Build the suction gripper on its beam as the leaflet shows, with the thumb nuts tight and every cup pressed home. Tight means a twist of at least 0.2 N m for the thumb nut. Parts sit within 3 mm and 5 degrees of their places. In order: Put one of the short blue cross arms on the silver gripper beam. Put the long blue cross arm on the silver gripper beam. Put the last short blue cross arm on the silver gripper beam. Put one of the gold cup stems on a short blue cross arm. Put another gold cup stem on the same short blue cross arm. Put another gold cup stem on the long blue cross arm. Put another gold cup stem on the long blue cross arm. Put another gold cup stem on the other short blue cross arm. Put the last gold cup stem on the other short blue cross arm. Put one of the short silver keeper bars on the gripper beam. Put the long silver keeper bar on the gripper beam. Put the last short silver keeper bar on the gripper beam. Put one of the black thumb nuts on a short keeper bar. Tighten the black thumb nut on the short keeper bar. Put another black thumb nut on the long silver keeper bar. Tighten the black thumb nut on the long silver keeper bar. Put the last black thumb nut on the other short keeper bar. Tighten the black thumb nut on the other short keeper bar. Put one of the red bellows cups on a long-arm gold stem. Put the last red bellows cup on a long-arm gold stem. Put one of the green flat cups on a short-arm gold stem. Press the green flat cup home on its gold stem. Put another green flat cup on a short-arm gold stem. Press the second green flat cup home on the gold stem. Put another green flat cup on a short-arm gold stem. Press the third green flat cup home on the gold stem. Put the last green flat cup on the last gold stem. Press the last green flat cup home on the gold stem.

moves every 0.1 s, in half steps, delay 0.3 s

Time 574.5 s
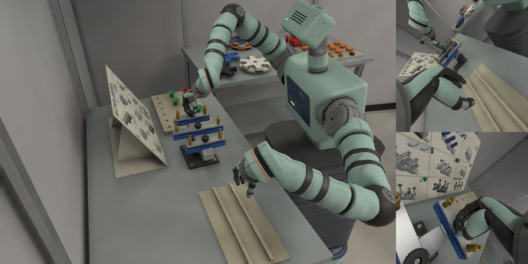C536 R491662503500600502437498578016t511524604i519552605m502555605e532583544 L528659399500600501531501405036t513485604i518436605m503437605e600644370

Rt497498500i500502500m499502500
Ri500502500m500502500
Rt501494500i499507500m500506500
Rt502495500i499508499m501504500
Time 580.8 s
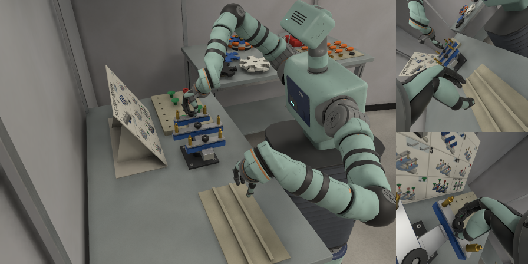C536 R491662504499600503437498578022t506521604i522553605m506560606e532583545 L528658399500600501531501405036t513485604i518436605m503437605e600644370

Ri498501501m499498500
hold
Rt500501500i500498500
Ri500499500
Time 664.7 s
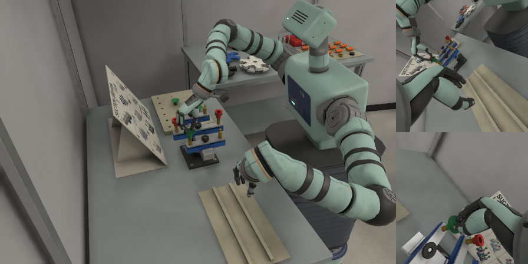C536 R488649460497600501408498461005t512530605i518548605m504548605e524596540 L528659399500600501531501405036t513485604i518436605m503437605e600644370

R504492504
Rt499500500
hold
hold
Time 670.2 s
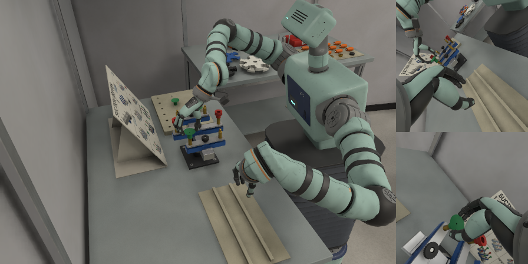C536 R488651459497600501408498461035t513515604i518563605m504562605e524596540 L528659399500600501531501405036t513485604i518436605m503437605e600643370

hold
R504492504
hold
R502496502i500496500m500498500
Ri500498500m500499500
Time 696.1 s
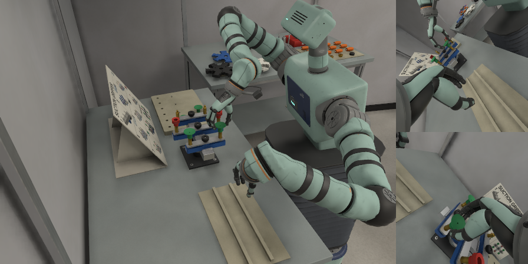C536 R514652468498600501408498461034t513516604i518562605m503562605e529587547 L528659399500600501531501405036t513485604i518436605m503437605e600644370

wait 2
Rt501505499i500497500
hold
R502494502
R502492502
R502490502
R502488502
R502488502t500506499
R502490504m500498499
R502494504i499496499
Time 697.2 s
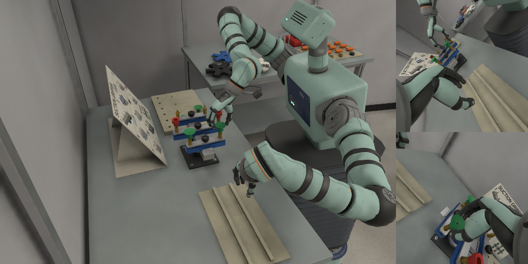C536 R514651468498600501408498461034t513515604i518563605m503562606e529586547 L528659399500600501531501405036t513485604i518436605m503437605e600644370

Rt500504500m500498499
Ri500497500m500499500
Rt500501500i500499500
hold
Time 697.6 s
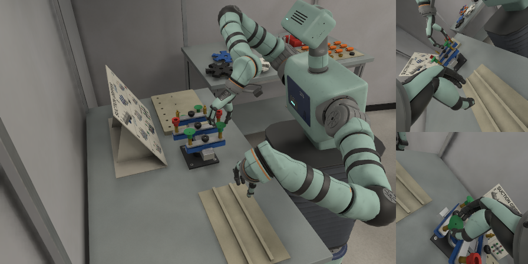C536 R515650468498600501408498461029t513519604i517561605m503561605e529586547 L528659399500600501531501405036t513485604i518436605m503437605e600644370

R502496502t500499500i500501500m500501500
R502490502t500494501i500505501m500505501
R500478506t500490501i500509501m500509501
R496466512t500489500i500510500m500509500
R489468528
R477480551500496502500t500496500
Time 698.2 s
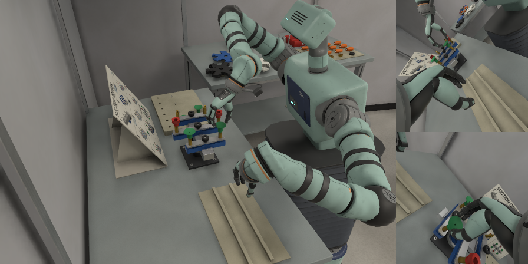C536 R514648468498600501408498461038t513515605i518565606m503566606e530585548 L528659399500600502531501405036t513485604i518436605m503437605e600644370

R466492569500494500500
R456502581500494500500
R452504587500496500500
R454504589502496500500
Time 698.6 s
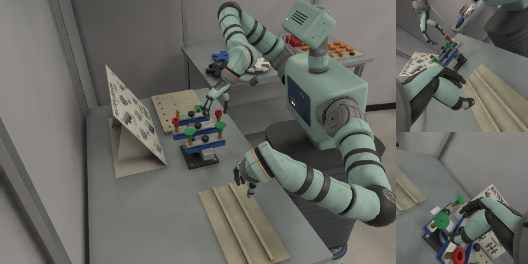C536 R510644475497600500409497459051t513507604i518572605m503571605e530584555 L528659399500600502531502405036t513485604i518436605m503437605e600644370

R454504589502494500500
R454504589500494500500
R454502593500494500500
R454502595502494500500
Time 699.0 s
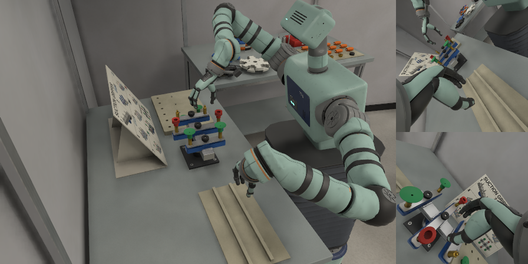C536 R500645494497600500410498456052t513507605i518572605m503571605e527590575 L528659399500600502531501405036t513485604i518436605m503437605e600644370

R454504591502496500500
R454508587500496500500
R460518581500494500500
R466534571502494500500
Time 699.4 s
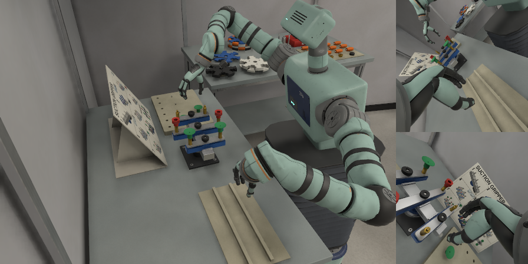C536 R489646514497600500413498451052t513507605i518572605m503571605e530598594 L528658399500600502532501405036t513485604i518436605m503437605e600644370

R473548553
R483558534
R492562518
R498564508
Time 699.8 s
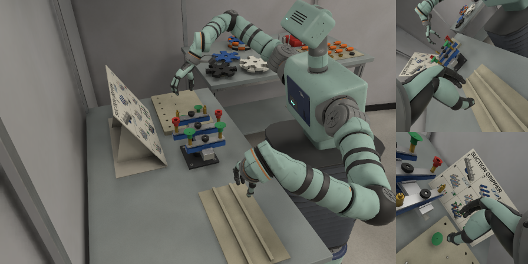C536 R480653531497600500415498448052t513507605i518572605m503571605e535605607 L528658399500600501532501405036t513485604i518436605m503437605e600644370

R502560502e490518498
R504554502
R504546502
R502536500
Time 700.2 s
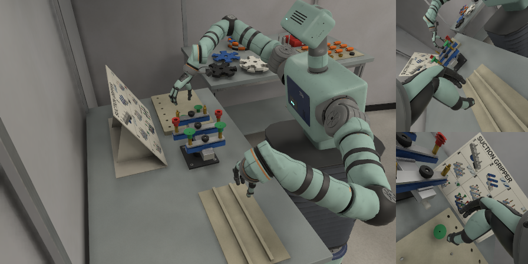C536 R478667534498600501415498448052t513507605i518572605m503571605e535611610 L528658399500600501532501405036t513485604i518436605m503437605e600644370

R502526500
R504522500
R504522502
R502522500
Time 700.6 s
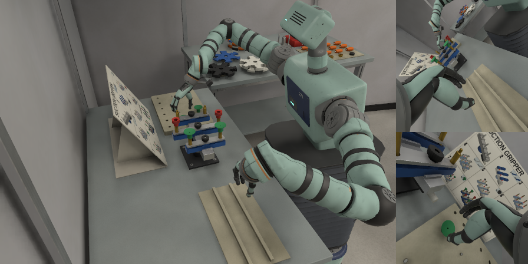C536 R478678534497600501415498448052t513507605i518572605m503571605e533615609 L528658399500600501531501405036t513485604i518436605m503437605e600644370

R502518500
R502514502
R502510502
hold
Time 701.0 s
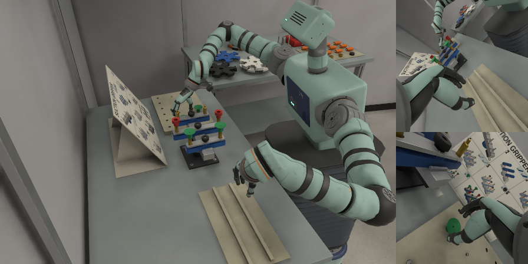C536 R478682534497600501415498448052t513507605i518572605m503571605e532617609 L528658399500600501531501405036t513485604i518436605m503437605e600644370

hold
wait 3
R502500504
R502504504
R502504504
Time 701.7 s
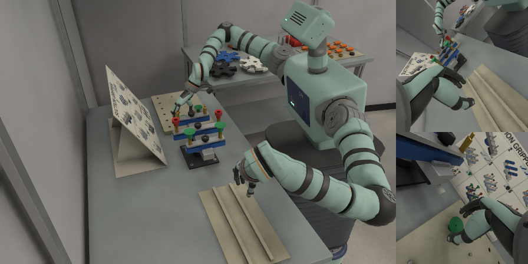C536 R478685534497600501415498448052t513507605i518572605m503571605e531619609 L528658399500600501531501405036t513485604i518436605m503437605e600644370

R502502504
hold
hold
hold
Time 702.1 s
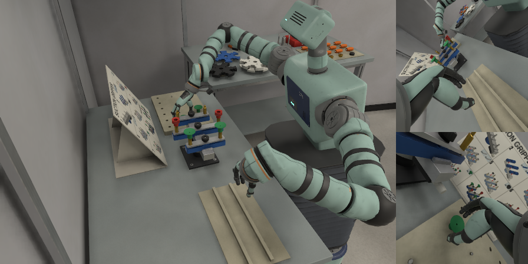C536 R478686535497600501415498448052t513507605i518572605m503571605e531619609 L528658399500600501531501405036t513485604i518436605m503437605e600644370

Rt501509500i500495500m500496500
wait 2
Ri500496500m500496500
Ri500496500
Ri500496500m500496500
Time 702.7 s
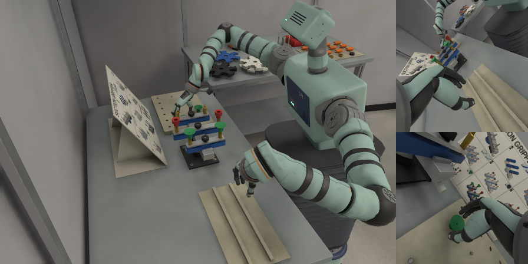C536 R478686535497600501415498448041t514514605i518568605m503568605e531619609 L528658399500600501531501405036t513485604i518436605m503437605e600644370

Rt500501500i500496500m500496500
Rt500502500
Ri501496500m500496500
Rm500496500
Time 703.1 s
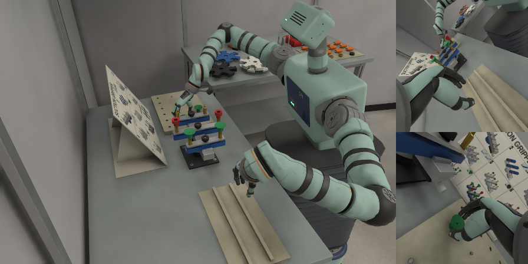C536 R478686535497600501415498448036t514515605i518565605m503565605e531619609 L528658399500600501531501405036t513485604i518436605m503437605e600644370

R502498502i500496500
Ri499495499m500496499
Ri499495499m500495498
R502494502
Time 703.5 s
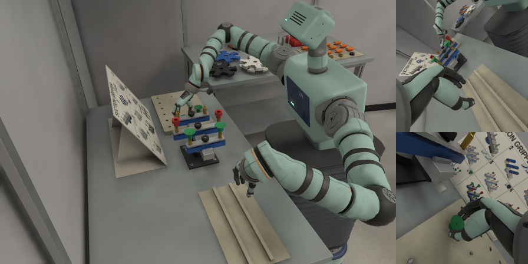C536 R478686535497600501415498448035t514515605i518563606m503562606e531619609 L528659399500600501531501405036t513485604i518436605m503437605e600644370

R502488502
R504482502
R504480502
R502474502
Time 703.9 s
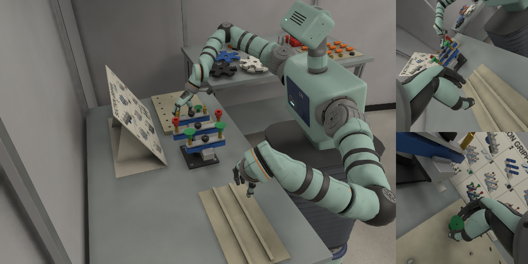C536 R478686535497600501415498448035t514514605i518561605m503560605e531619609 L528659399500600501531501405036t513485604i518436605m503437605e600644370

R502468502
R502456500
R502444500
R502432500
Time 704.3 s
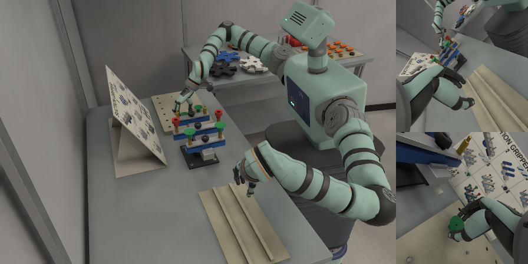C536 R478681535497600501415498448034t514513605i518560605m503559605e533617610 L528658399500600501531501405036t513485604i518436605m503437605e600644370

R502424500e510468498
R502416500e510466496
R502414496e508468492
R502416482
